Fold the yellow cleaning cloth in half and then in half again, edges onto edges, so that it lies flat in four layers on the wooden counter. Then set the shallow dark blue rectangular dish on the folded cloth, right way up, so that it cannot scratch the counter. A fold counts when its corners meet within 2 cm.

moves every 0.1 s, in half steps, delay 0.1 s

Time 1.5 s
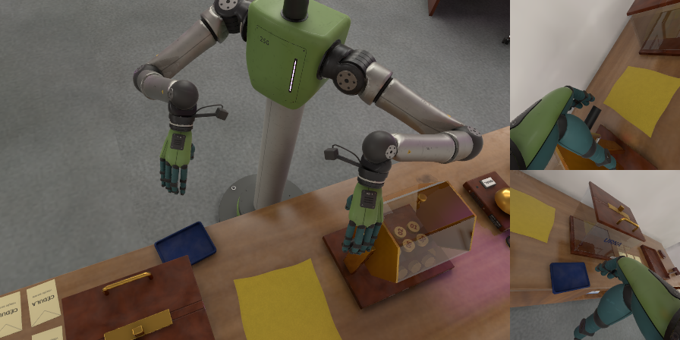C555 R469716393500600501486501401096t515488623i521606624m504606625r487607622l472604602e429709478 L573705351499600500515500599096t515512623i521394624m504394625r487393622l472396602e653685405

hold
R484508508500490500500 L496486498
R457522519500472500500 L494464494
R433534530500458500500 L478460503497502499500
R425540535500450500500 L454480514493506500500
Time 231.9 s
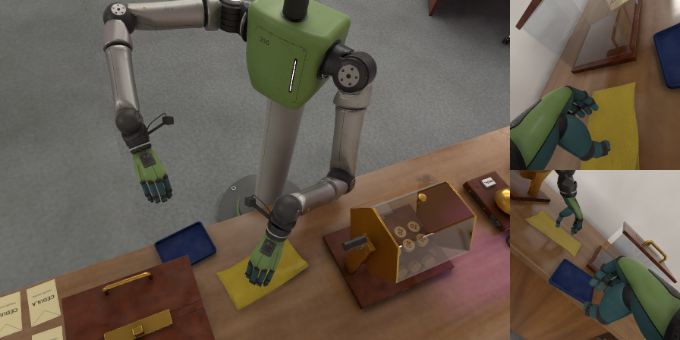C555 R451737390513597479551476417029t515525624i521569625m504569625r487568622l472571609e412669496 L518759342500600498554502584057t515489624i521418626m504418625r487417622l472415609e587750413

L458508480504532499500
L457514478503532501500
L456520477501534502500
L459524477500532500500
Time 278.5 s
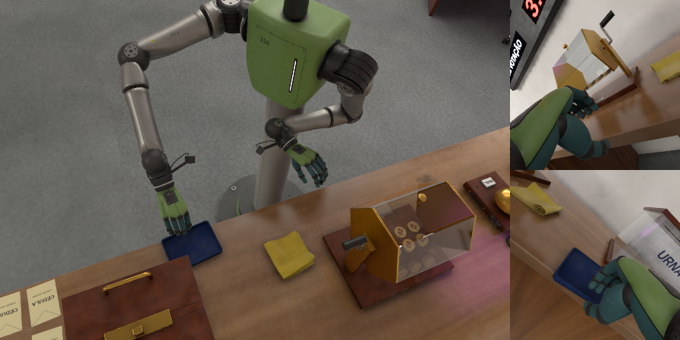C555 R465766378513597478547474416020t515528624i521563625m504563625r487564621l472566609e420691481 L567762420544577453447564556054t515488624i521419625m504419625r487418622l472416610e609753496

R501504497498500501500t500504500i500498500m500499500
R499510496t499497502i500503501m500501501
R501512497t501506498i500497499m500498499
R500510500t500498500i500502500m500501500
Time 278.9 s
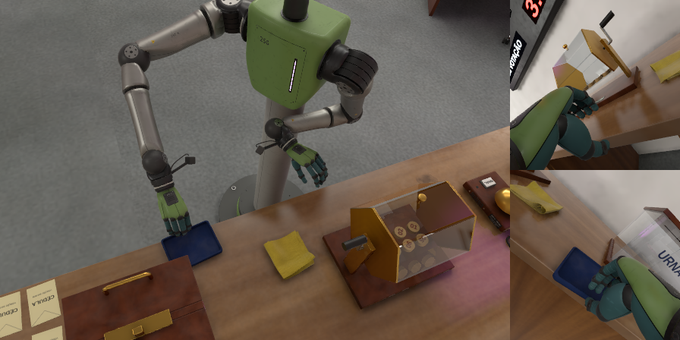C555 R465767377512597477547474416015t515532624i521562625m504563625r487564621l472566609e421693480 L567762420544577453447564556054t515488624i521419625m504419625r487418622l472416610e609753496

R500510500
R500510500
R500510500t500498501
R500510500
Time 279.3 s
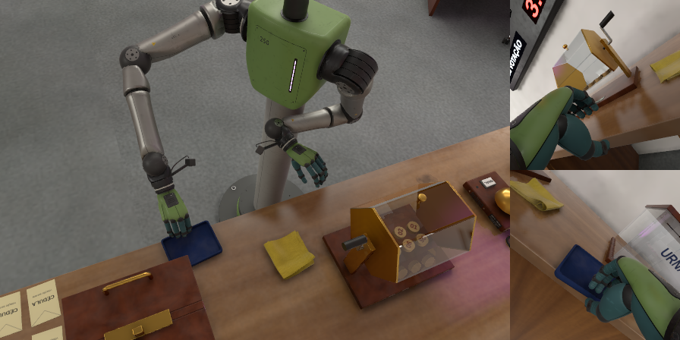C555 R465769377512597477547474416017t515531624i521563625m504563625r487564621l472566609e421695480 L567762420544577453447564556054t515488624i521419625m504419625r487418622l472416610e609753496

R500510500
R500510500
R500512500
R500500500
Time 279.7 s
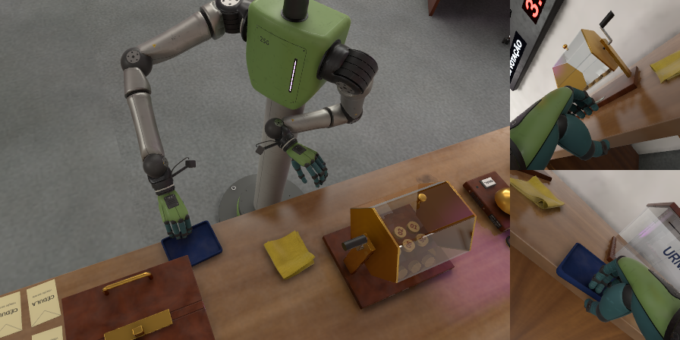C555 R465771377513596477547473416018t515530624i521563625m504563625r487564621l472566609e422696481 L567762420544577453447564556054t515488624i521419625m504419625r487418622l472416610e609753496

Ri501501501
R500500500
hold
hold
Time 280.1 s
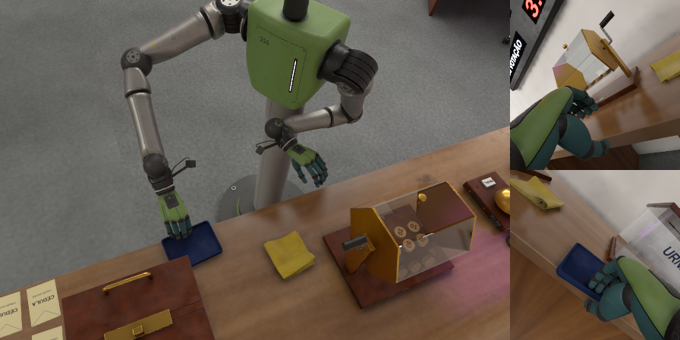C555 R465771377513597477547474416018t515530624i521564626m504563625r487564621l472566609e422696480 L567762420544577453447564556054t515488624i521419625m504419625r487418622l472416610e609753496

Ri499499500
hold
R500498500
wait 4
Rt500505500i500494500m500496500r500495500l500494500
hold
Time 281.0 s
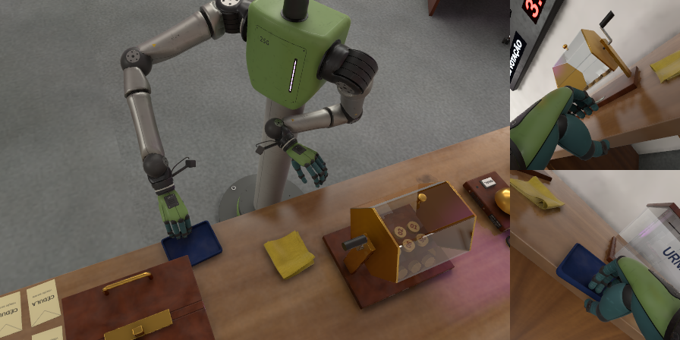C555 R465770377512597477547474416016t515531625i521561626m504563625r487563621l472564610e422695480 L567762420544577453447564556054t515488624i521419625m504419625r487418622l472416610e609753496

Rt500505500i500494500m500495500r501495500l500494500
R500500500t500505500m500495500r501495500l500494500
Rt500505500i500499499m500495500r500495500l500494500
Rt500505500m500495500r500495500l501495500
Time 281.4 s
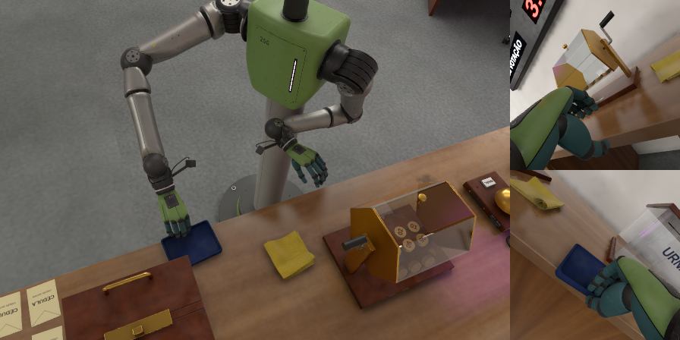C555 R465770377512597477547474416005t515537625i521557626m504557625r488556622l472556610e422695480 L567762420544577453447564556054t515488624i521419625m504419625r487418622l472416610e609753496

Rt500506497i500494498m500499499r500494500l501497500
Rt502520491i500487496m500496497r500497499
Rt504531484i499482493m500492495r501495498
Rt504533483i498482492r501494497
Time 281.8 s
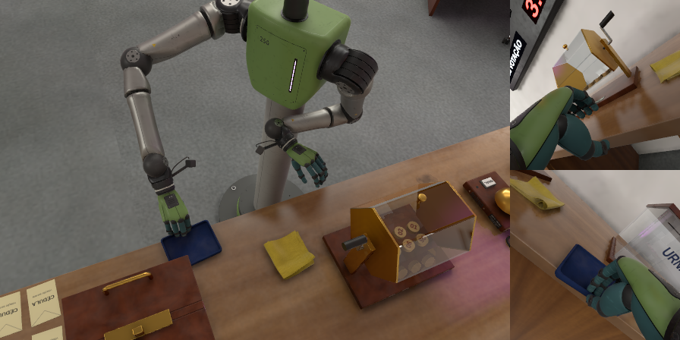C555 R465770377512597477548474416001t515539624i521555625m504556625r487554622l473553610e422695480 L567762420544577453447564556054t515488624i521419625m504419625r487418622l472416610e609753496

Rm501492496
Ri501481492
Ri503480491r501496498
hold
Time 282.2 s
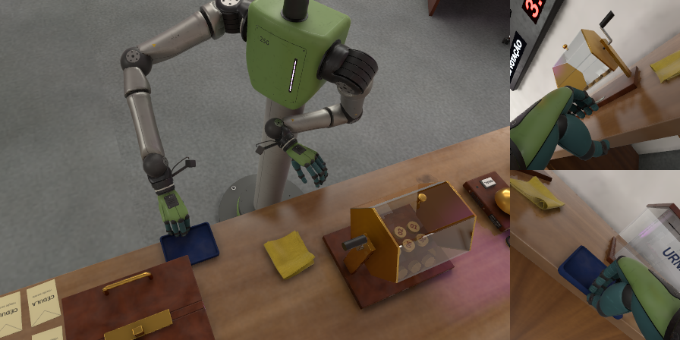C555 R465770377512597477548474416000t517540623i521556626m505555624r488552621l473553610e422695480 L567762420544577453447564556054t515488624i521419625m504419625r487418622l472416610e609753496

hold
Rt500531484r500499499
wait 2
R500500500
R500498500
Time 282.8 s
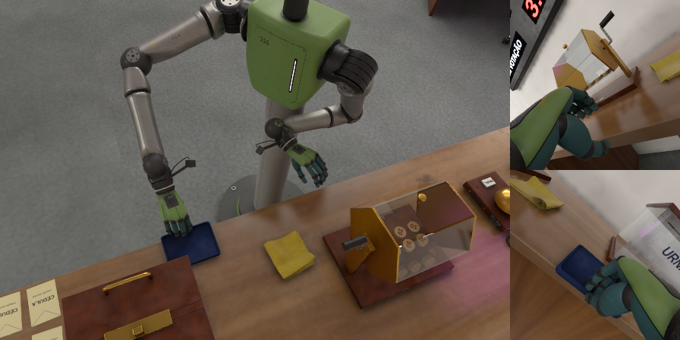C555 R465770377512597477547474416000t519540624i526555626m505554624r488552620l473553610e421695480 L567762420544577453447564556054t515488624i521419625m504419625r487418622l472416610e609753496

R500494500
R500492500t499531484i494479490m500494497r500499500
R500488500
R500488500
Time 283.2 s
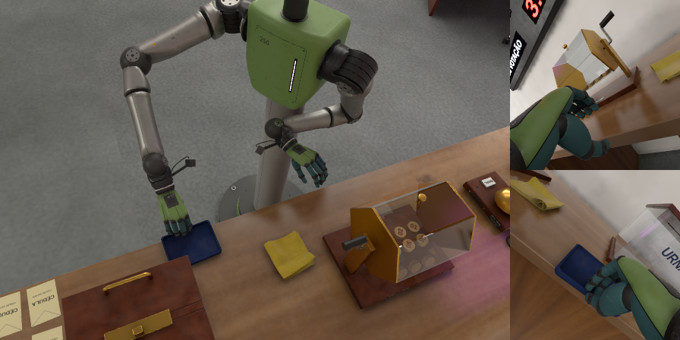C555 R465769377512597477547474416000t517540623i522555626m505555624r488553621l473553610e421694480 L567762420544577453447564556054t515488624i521419625m504419625r487418622l472416610e609753496

R500486500
R500486500
R500490500
R500496500
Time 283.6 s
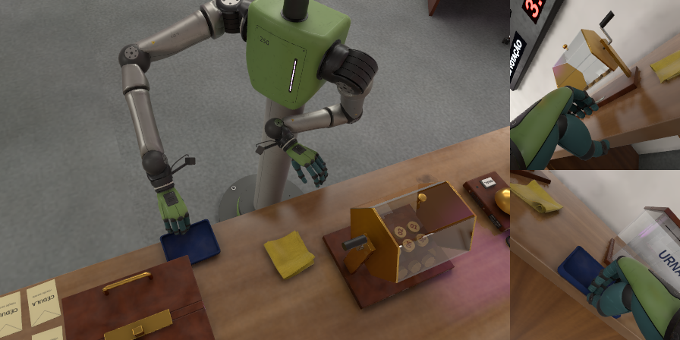C555 R465766377512597477547474416000t515541623i519556626m504556625r488553621l473553610e421692481 L567762420544577453447564556054t515488624i521419625m504419625r487418622l472416610e609753496

hold
hold
R500496500498500497500
R500494500494500494500t502529485m500492496r500498499
R501494502491500494500
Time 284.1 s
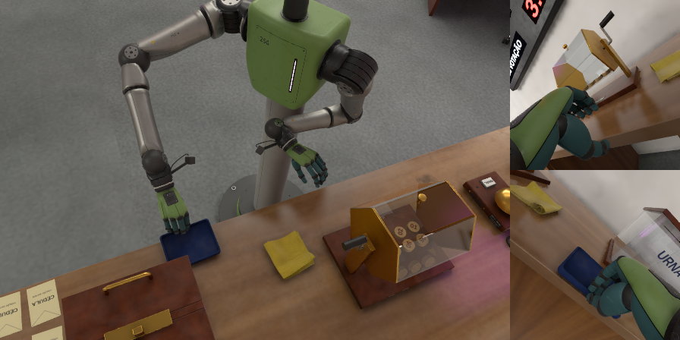C555 R465766377514596476547472416000t515541623i519556626m504556625r488552621l473553610e420694482 L567762420544577453447564556054t515488624i521419625m504419625r487418622l472416610e609753496

R504492502489500495500
R508492502491500494500t501529485i500477489m501491496
R512490499491500494500
R517494501492500496500
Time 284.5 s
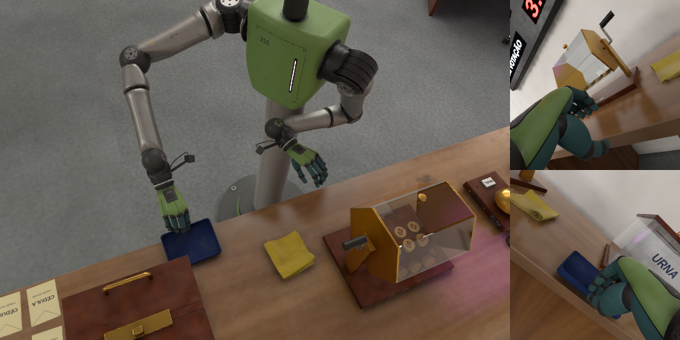C555 R466764377518594470546465418000t514546621i521552625m504553623r488551620l473553610e419698485 L567762420544577453447564556054t515488624i521419625m504419625r487418622l472416610e609753496

R518498502493500497500t506524487i498484492
R513500501i497485493r500499500
Ri498484493m500493497
Rt506522488
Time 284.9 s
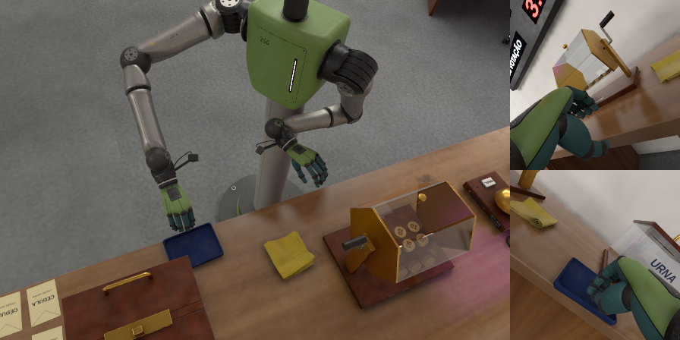C555 R469763377519592466545461420000t514551620i523550624m504554624r488550620l473553610e419698485 L567762420544577453447564556054t515488624i521419625m504419625r487418622l472416610e609753496

hold
R502500496503500501500t506518490i498489494m501495497r500502501l499502500
R506502487507500503500t503493503i501514503m500517503r499523505l495520502
R507502478512502507500t502447504i503549501m498550499r497555500l494547495
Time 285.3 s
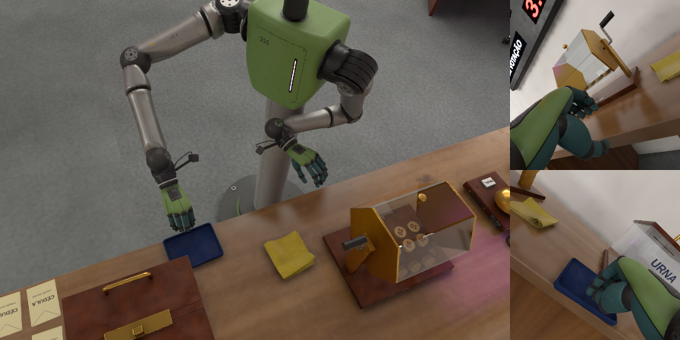C555 R470763376519593467545462419000t512551620i521550624m504555624r488552621l472555610e420697483 L567762420544577453447564556054t515488624i521419625m504419625r487418622l472416610e609753496

R508504476514502507500t500426496i504563494m499563492r499561493l499555485
R507502474514502507500t500435490i499552489m501546489r502541490l503538484
R508506476514504507500t500466488i498526490l502519487
R508504476513504508500t501488494i498510494m501506497r501509495l503508493
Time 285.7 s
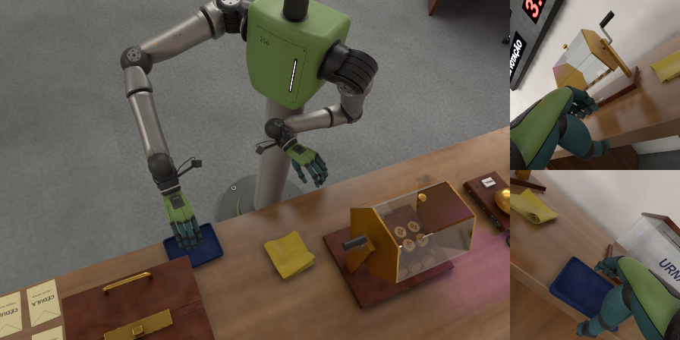C555 R471764371514596477546473415096t513479618i523615619m503618618r487615616l470612597e425689473 L567762420544577453447564556054t515488624i521419625m504419625r487418622l472416610e609753496

R508504476514502510500t501497498i499503497
R507502474514502507500m500501499
R507504474514502507500e534486461
R508504476514502507500
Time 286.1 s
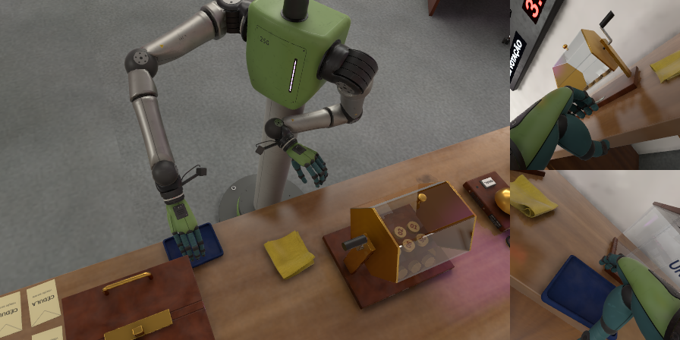C555 R472765366507599487545485412096t515473614i521620615m504621616r487622612l472618592e432685464 L567762420544577453447564556054t515488624i521419625m504419625r487418622l472416610e609753496

R508504476513502508500
R507502478512502507500
R504502488508502504500
hold
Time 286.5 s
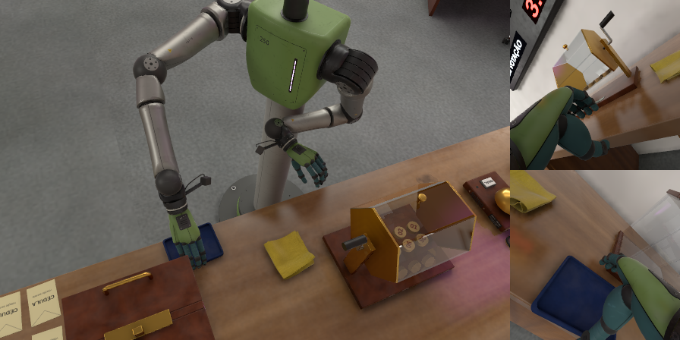C555 R474766362502600497544496410096t515474614i521621615m504622616r487622612l472618592e439684458 L567762420544577453447564556054t515488624i521419625m504419625r487418622l472416610e609753496

hold
hold
R498508501
R498518504497502499500
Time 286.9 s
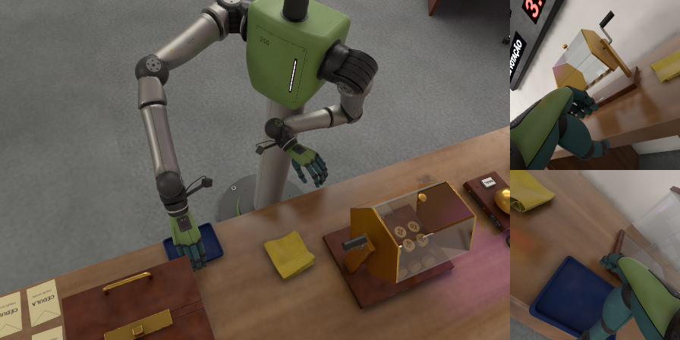C555 R474767362501600497544497410096t515474614i521621615m504622616r487622612l472618592e439685458 L567762420544577453447564556054t515488624i521419625m504419625r487418622l472416610e609753496

R499522503
R500520500
R502516499
R500512500
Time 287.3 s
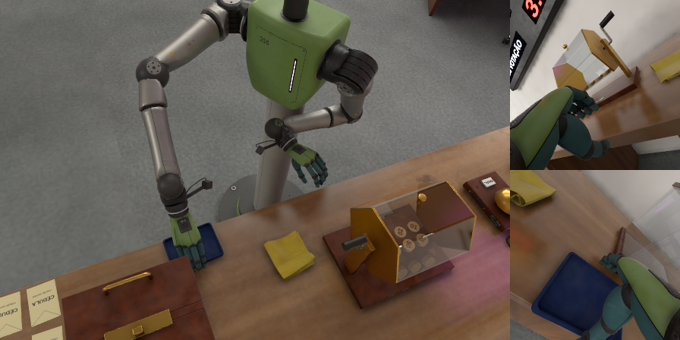C555 R474771362502600496543496410096t515474614i521621615m504622616r487622612l472618592e439688458 L567762420544577453447564556054t515488624i521419625m504419625r487418622l472416610e609753496

R500506500
R500504500
hold
hold
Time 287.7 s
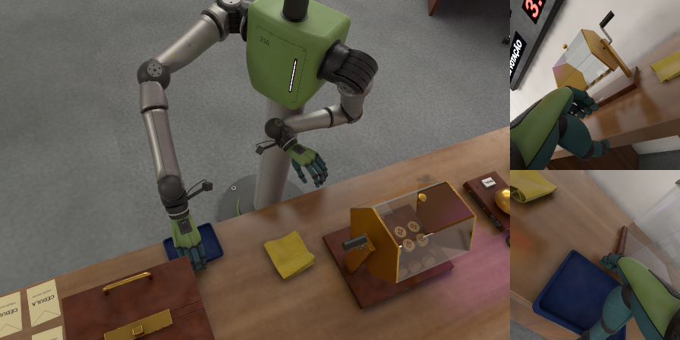C555 R474772362502600496543496410096t515474614i521621615m504622616r487622612l472618592e440688458 L567762420544577453447564556054t515488624i521419625m504419625r487418622l472416610e609753496

hold
Rt500504503i500495504m500494504r500493504l500494505
Rt500511507i500489508m500489508r500488508l500489509
Rt501511507i500487508m500488508r500488508l500489509
Rt501504503i500491505m500487506r500489505l500491506
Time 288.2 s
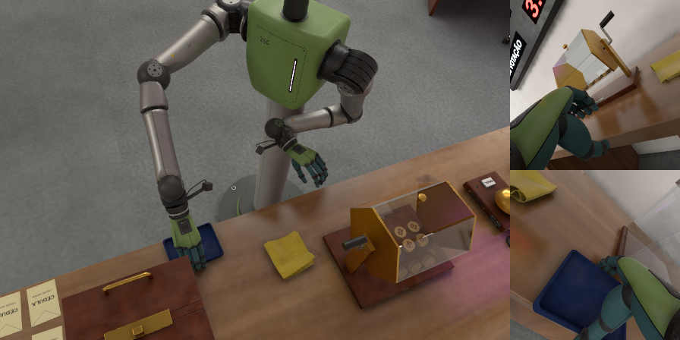C555 R474772362502600496543496410096t514478619i521614621m504613623r487613619l472608600e440688458 L567762420544577453447564556054t515488624i521419625m504419625r487418622l472416610e609753496

Rt501498498m500500499r500497501l500496503
Rt500504500i500493503r500498501
Rt499509502i500493502m500502498
Rm500499500
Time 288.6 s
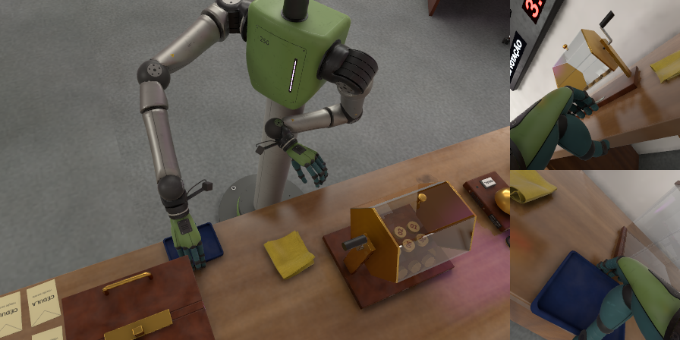C555 R474772362502600496543495410096t516478618i521612622m504612622r487611620l472603603e439688458 L567762420544577453447564556054t515488624i521419625m504419625r487418622l472416610e609753496

Rt498509503i500491503m500496501l500499500
Rr501497501
hold
Ri499490504
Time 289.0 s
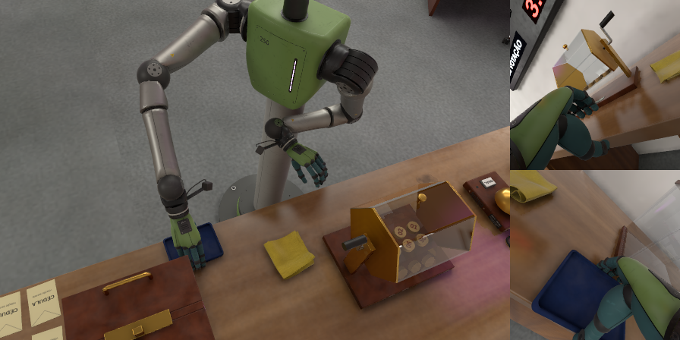C555 R473772362502600496543496410096t515480619i521612621m504612622r488611620l473599605e439688458 L567762420544577453447564556054t515488624i521419625m504419625r487418622l472416610e609753496

hold
R500500500
R500498500
R501494497
R502488499
R508484497
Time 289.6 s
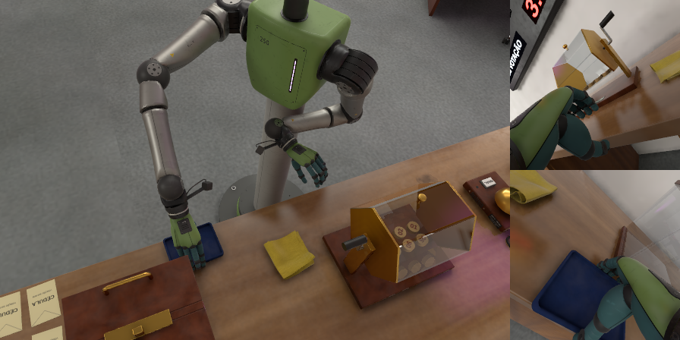C555 R474771362502600496543496410096t515481619i521612621m504612622r488611620l473599605e439688458 L567762420544577453447564556054t515488624i521419625m504419625r487418622l472416610e609753496

R515486497
R526488500t497507502i500490504m501496502
R533490500e513480487
R538492499
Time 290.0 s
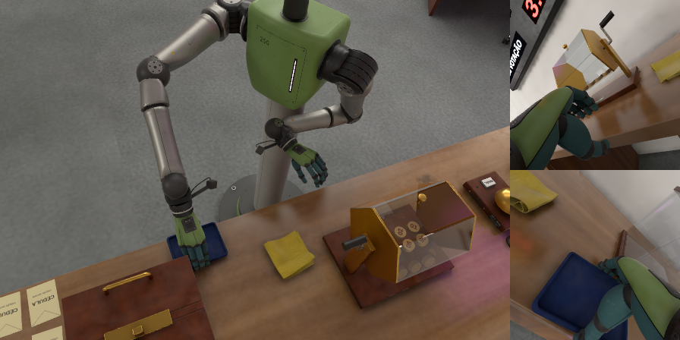C555 R479769362502600496543496410096t515481619i521611622m504612623r488612620l473599605e441684456 L567762420544577453447564556054t515488624i521419625m504419625r487418622l472416610e609753496

R542496501
R530498502502500499500t499507502i500492503r500497500e507502496
R514498500
hold
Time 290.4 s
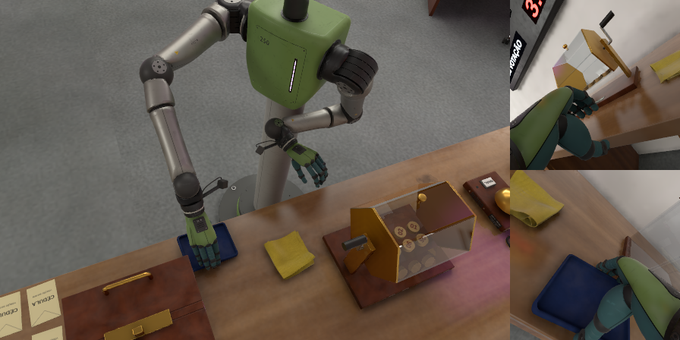C555 R485768362502600497543496410096t514481619i522611622m504612623r488612619l473599605e443683455 L567762420544577453447564556054t515488624i521419625m504419625r487418622l472416610e609753496

Ri500493503r499500500
hold
R512494499
R531484499
R548476500498498501500e512484490
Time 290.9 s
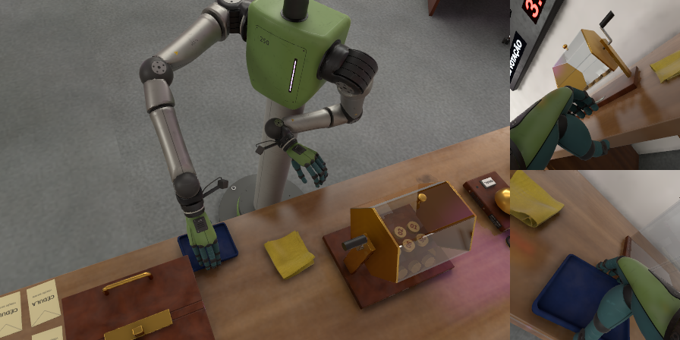C555 R487767362502600497543496410096t514481619i522611622m504612623r487613619l473599605e444681454 L567762420544577453447564556054t515488624i521419625m504419625r487418622l472416610e609753496

R550476500t501505501i499489503m500493501r500497501e512492492
R553482501t501504501i499493502m500496501l499504498e513500491
R554484498499500498500t501496500i500502500m500499501r501497501
R535492498t501498501m500498501r500495502
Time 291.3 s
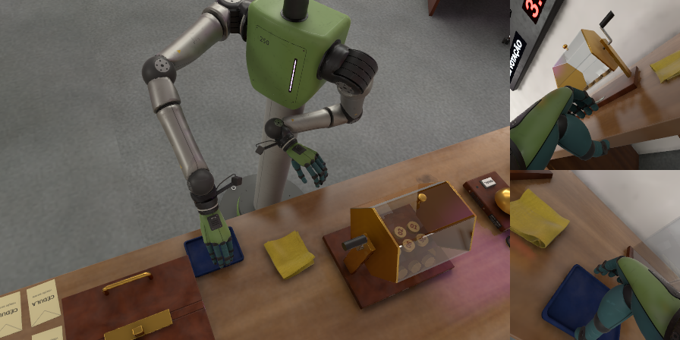C555 R498763362502600496544496410096t515488621i521599626m504605625r487610620l472601604e447680452 L567762420544577453447564556054t515488624i521419625m504419625r487418622l472416610e609753496

R512498499t500500501i500503499
R500500500t500504502r500496501
R500500500t500504502
Rt500502501
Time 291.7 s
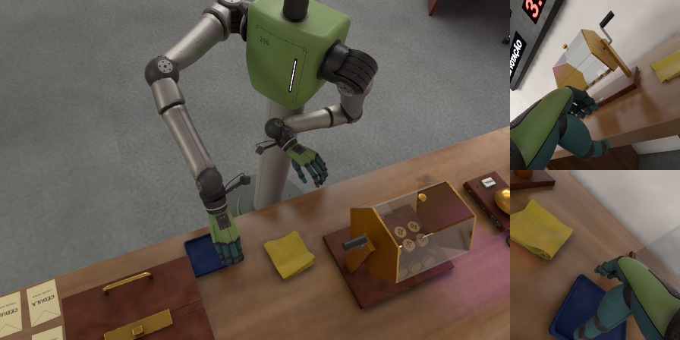C555 R501762362502600496544495410096t515488623i521601626m504604625r487605622l472603603e448680451 L567762420544577453447564556054t515488624i521419625m504419625r487418622l472416610e609753496

R486504497502502499500t500499500i500505498m500503499r500502499l500502499
R468506495504504495500t497492497i500512495m500509496r500509496l500507496
R458508494506506494500t501487493i500516492m500514492r500514493l501510493
R456510495506506494500t501487493i500516491m500513493r500513493l500512491
